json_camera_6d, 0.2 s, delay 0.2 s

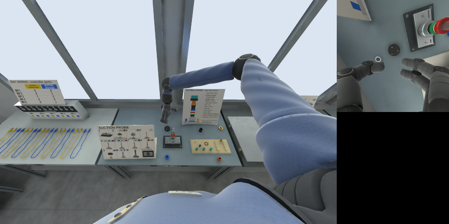R -14 60 1004, -3 66 75, -36 69 -63, 38, tips 0 -31 159, 15 29 160, -15 30 160. Base. Head -9 48. Camera 946, 0 -66 -75
{"arm": {"position": [-0.014, 0.060, 1.004], "rotation": [0.933, 0.286, -0.217, -0.358, 0.691, -0.628], "gripper": 0.038, "thumb": [0.000, -0.031, 0.159], "index": [0.015, 0.029, 0.160], "middle": [-0.015, 0.030, 0.160]}, "base": [0.000, 0.000, 0.000], "head": [-0.156, 0.839]}

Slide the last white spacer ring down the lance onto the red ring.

{"arm": {"position": [-0.024, 0.061, 1.098], "rotation": [0.879, 0.362, -0.310, -0.477, 0.657, -0.584], "gripper": 0.038, "thumb": [0.000, -0.031, 0.159], "index": [0.015, 0.029, 0.160], "middle": [-0.015, 0.030, 0.160]}, "base": [0.000, 0.000, 0.000], "head": [-0.156, 0.839]}
